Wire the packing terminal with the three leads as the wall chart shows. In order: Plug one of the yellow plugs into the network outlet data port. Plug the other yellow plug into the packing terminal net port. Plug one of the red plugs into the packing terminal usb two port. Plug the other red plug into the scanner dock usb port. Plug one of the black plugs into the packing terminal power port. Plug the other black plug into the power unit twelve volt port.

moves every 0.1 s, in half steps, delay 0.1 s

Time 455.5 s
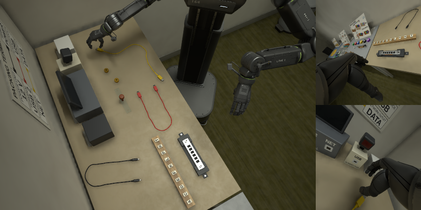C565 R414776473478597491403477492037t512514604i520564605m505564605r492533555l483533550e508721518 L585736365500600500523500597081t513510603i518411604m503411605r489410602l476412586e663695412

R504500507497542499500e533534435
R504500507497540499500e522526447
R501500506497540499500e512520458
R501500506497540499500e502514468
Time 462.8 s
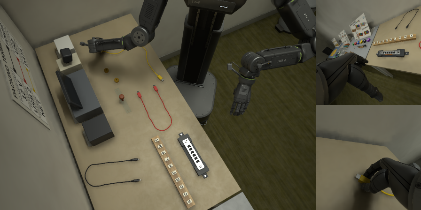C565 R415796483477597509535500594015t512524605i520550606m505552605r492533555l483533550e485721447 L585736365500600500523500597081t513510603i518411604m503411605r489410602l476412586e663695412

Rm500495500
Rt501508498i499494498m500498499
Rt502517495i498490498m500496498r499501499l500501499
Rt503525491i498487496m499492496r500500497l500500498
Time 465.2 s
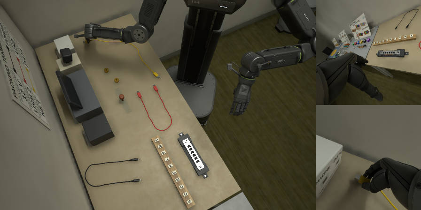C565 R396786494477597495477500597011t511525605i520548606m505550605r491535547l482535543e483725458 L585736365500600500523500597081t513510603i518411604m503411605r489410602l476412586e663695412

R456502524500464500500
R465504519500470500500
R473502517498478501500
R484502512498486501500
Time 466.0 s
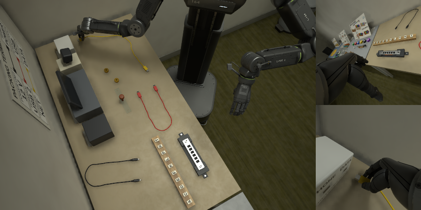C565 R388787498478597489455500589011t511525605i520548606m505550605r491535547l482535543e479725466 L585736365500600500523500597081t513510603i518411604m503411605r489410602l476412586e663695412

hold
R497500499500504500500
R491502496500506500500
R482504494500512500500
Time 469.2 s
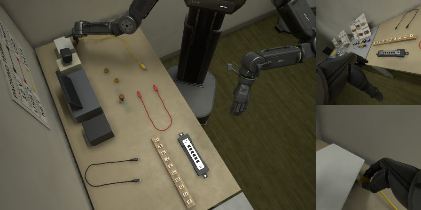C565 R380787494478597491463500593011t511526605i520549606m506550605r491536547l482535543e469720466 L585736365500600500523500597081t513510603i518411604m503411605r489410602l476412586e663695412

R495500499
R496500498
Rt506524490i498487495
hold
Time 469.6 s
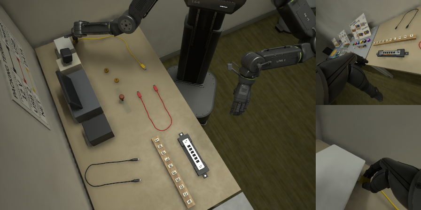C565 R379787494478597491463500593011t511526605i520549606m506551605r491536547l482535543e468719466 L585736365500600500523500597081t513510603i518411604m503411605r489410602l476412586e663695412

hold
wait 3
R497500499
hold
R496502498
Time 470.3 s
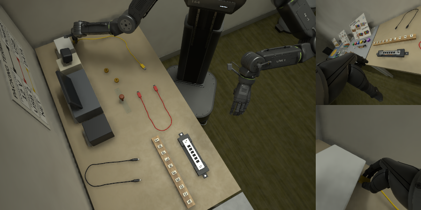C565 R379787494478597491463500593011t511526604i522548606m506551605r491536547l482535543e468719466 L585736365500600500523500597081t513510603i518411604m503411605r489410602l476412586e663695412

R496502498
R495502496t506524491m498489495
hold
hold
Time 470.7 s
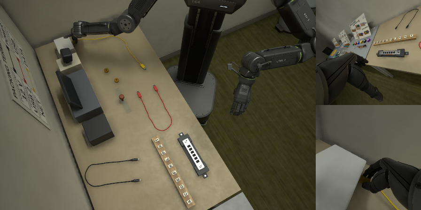C565 R379788493478597491463500593011t511526604i521548606m505551605r491536547l482535543e468719466 L585736365500600500523500597081t513510603i518411604m503411605r489410602l476412586e663695412

hold
R495500499
hold
R492500498t507524491i496486495m500490495
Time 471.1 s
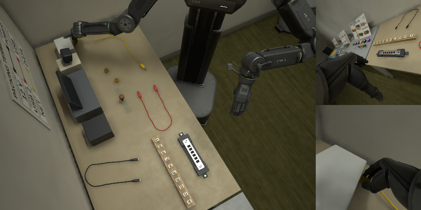C565 R378788493478597491463500593011t511526604i521548606m504551605r491536547l482535543e467719466 L585736365500600500523500597081t513510603i518411604m503411605r489410602l476412586e663695412

R491502496
R491502496
R490502495
R490502495t509525490
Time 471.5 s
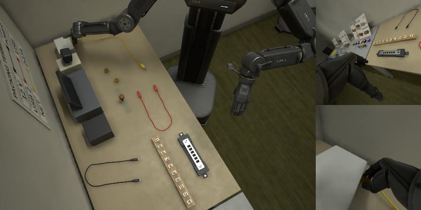C565 R378787493478597491463500593011t510526604i520548606m505551605r491536547l482535543e466718467 L585736365500600500523500597081t513510603i518411604m503411605r489410602l476412586e663695412

R487502494
hold
R491502496
hold
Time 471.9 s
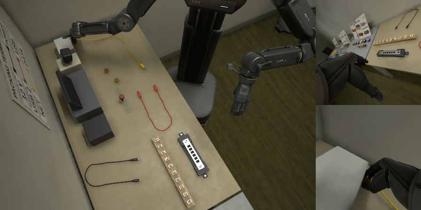C565 R377787493478597491463500593011t511525604i520548606m505550605r491536547l482535543e465718467 L585736365500600500523500597081t513510603i518411604m503411605r489410602l476412586e663695412

hold
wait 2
R496502498
R497502499
R501502502
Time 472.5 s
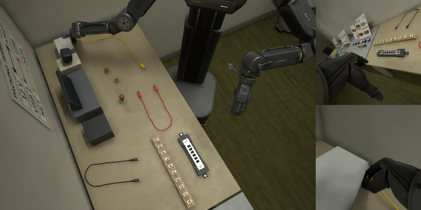C565 R377787493478597491463500593011t511525604i520548606m505550605r491536547l482535543e466718467 L585736365500600500523500597081t513510603i518411604m503411605r489410602l476412586e663695412

R504504502
R507504503
hold
R505504504
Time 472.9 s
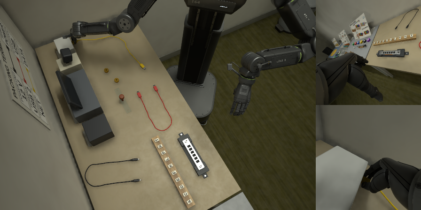C565 R378787493477597491463500593011t513525605i521549606m505550605r491536547l482535543e467719467 L585736365500600500523500597081t513510603i518411604m503411605r489410602l476412586e663695412

Ri497485494
hold
hold
hold
hold
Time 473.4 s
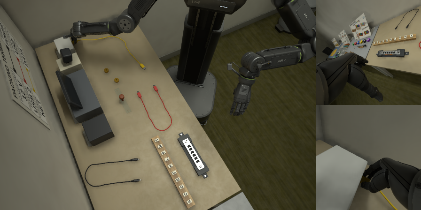C565 R378788493477597491463500593011t514525605i523548606m505550605r491536547l482535543e467719467 L585736365500600500523500597081t513510603i518411604m503411605r489410602l476412586e663695412

R504502502
Rt504525490i494485493
R505502504
hold
R508502505i499485494m500491496
hold
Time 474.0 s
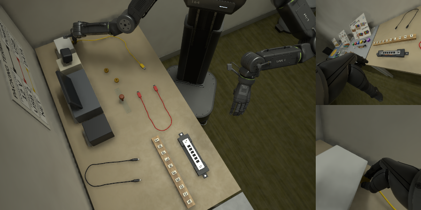C565 R378788493477597490463500593012t514525605i519548606m505550604r491536547l482535543e468719466 L585736365500600500523500597081t513510603i518411604m503411605r489410602l476412586e663695412

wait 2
Rt502525490
hold
Rt501519494i497489496m499494497
Rt500507498i499496499m500498499
Rt500499500i500501500m500501500
Rt500499500i500501500m500501500
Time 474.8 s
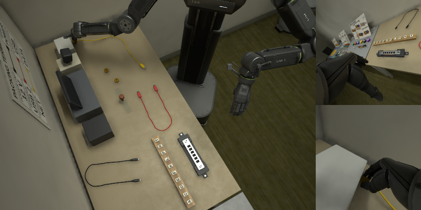C565 R378788493477597491463500593013t515524605i521549606m506550605r491536547l482535543e468719466 L585736365500600500523500597081t513510603i518411604m503411605r489410602l476412586e663695412

Rt500499500i500502500m500502500
Rt500499500i500502500m500503500
Rt499496499i500507499m500506500r500499501l500500501
Rt498490499i499513499m500511500r500499504l501498502
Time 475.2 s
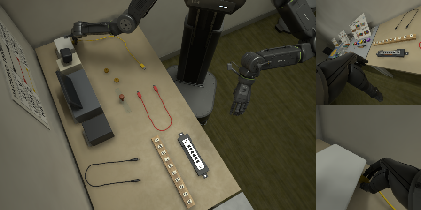C565 R379788493478597491463501593018t515522605i521551606m506553605r491536547l482535543e468719467 L585736365500600500523500597081t513510603i518411604m503411605r489410602l476412586e663695412

Ri499512499r500499503l500499503
Rt499496500r500499506l501498504
Rt499500500l500499505
Rm499501500
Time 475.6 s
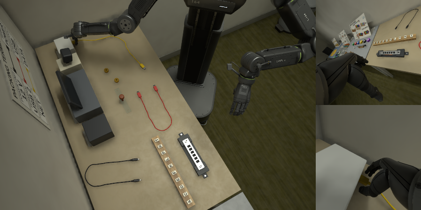C565 R379788493478597491463500593038t513513604i520564605m506563605r492534553l482533547e468719467 L585736365500600500523500597081t513510603i518411604m503411605r489410602l476412586e663695412

Rr500500502
hold
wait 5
R504488502e503500486
R508476505
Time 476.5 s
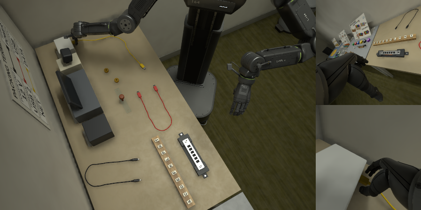C565 R379788493478597491463500593037t513514604i520564605m505564605r492534555l482532550e468719466 L585736365500600500523500597081t513510603i518411604m503411605r489410602l476412586e663695412

R516464507
R524458509500498500500
R537458508500490500500
R551460504500480500500
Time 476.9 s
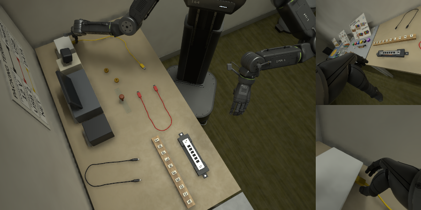C565 R381782494478597490462501592037t513514604i520564605m505564605r492534555l482532550e473721462 L585736365500600500523500597081t513510603i518411604m503411605r489410602l476412586e663695412

R563466500500472500500
R564470498501468502500
R557476498501472502500
R546482498501478502500
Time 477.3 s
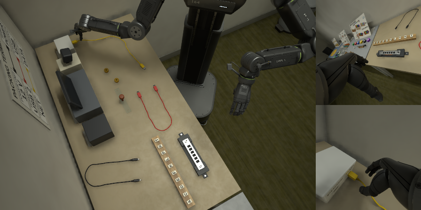C565 R391777494479597487448500586037t513514604i520564605m505564605r492534555l482532550e485726460 L585736365500600500523500597081t513510603i518411604m503411605r489410602l476412586e663695412

R528490500500486500500
hold
hold
hold
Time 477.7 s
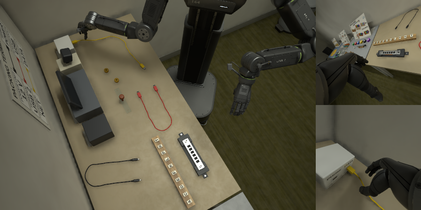C565 R394776494480597486443500582037t513514604i520564605m505564605r492534555l482532550e489728460 L585736365500600500523500597081t513510603i518411604m503411605r489410602l476412586e663695412

hold
R501498502
Re513512541
Re521520585
Re525522623
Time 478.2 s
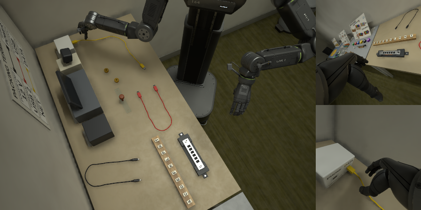C565 R394776493480597486443500582037t513514604i520564605m505564605r492534555l482532550e490729465 L585736365500600500523500597081t513510603i518411604m503411605r489410602l476412586e663695412

Re517514641
Re507502647
Re495486650
Re483472650
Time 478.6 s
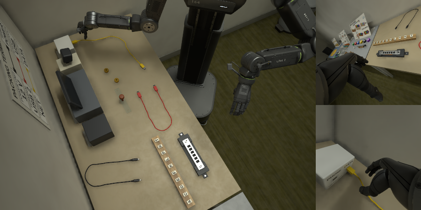C565 R394776494479597487444499583037t513514604i520564605m505564605r492534555l482532550e492730487 L585736365500600500523500597081t513510603i518411604m503411605r489410602l476412586e663695412

Re471458646
R508502502499496498500e467450632
R520500498499492498500
R534498491499484498500e511474568
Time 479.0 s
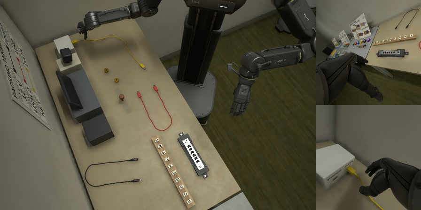C565 R394776493479597487443499582037t513514604i520564605m505564605r492534555l482532550e488724507 L585736365500600500523500597081t513510603i518411604m503411605r489410602l476412586e663695412

R552496482497474499500
R569492475497464499500e552484560
R584490468498456501500e554470577
R593490465500452500500e545452594
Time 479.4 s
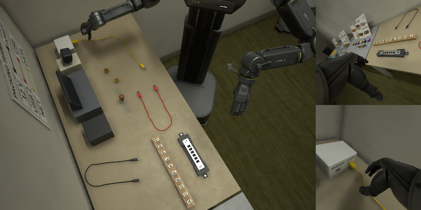C565 R404775490482597483430499571037t513514604i520564605m505564605r492534555l482532550e495722516 L585736365500600500523500597081t513510603i518411604m503411605r489410602l476412586e663695412

R599490463499448498500e533436601
R602492464499446498500e532434593
R602492464498446497500
R601492462499446498500
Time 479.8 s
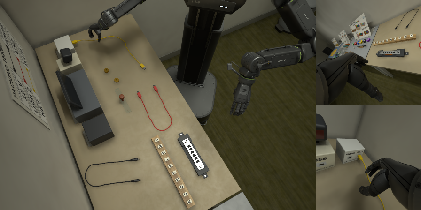C565 R417774484486597480415499553037t513514604i520564605m505564605r492534555l482532550e501713530 L585736365500600500523500597081t513510603i518411604m503411605r489410602l476412586e663695412

R600492461499446498500e538452552
R597494460497446499500
R597496460497446499500
R595500459497446499500
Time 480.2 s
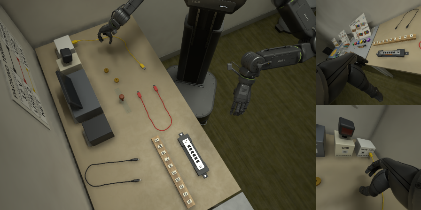C565 R432773478493597477404499527037t513514604i520564605m505564605r492534555l482532550e507706537 L585736365500600500523500597081t513510603i518411604m503411605r489410602l476412586e663695412

R594504458499446498500e514462531
R593508456499446498500
R594512455499446498500
R593518453499446498500
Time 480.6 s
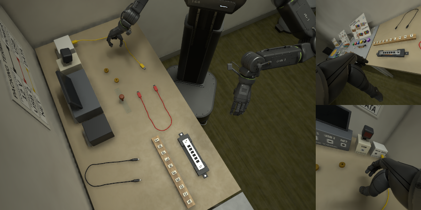C565 R447773472500597476400499499037t513514604i520564605m505564605r492534555l482532550e509701541 L585736365500600500523500597081t513510603i518411604m503411605r489410602l476412586e663695412

R593522453499446498500e493484511
R593526453498446501500
R594528455498446501500
R593530456499446498500
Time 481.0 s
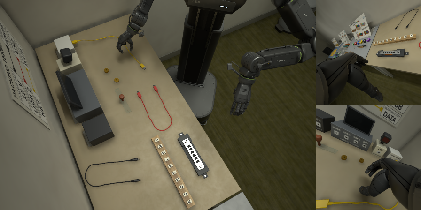C565 R464777463507597477405499467037t513514604i520564605m505564605r492534555l482532550e509699542 L585736365500600500523500597081t513510603i518411604m503411605r489410602l476412586e663695412

R586528457499450498500
R575526462499454498500
R563522469500462500500
R547516477500470500500
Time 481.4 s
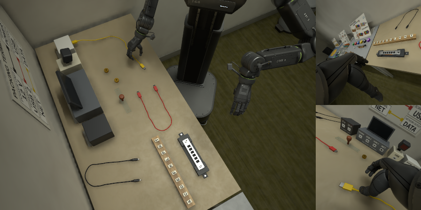C565 R475781458513597479415500447037t513514604i520564605m505564605r492534555l482532550e507700541 L585736365500600500523500597081t513510603i518411604m503411605r489410602l476412586e663695412

R529508487
hold
hold
hold
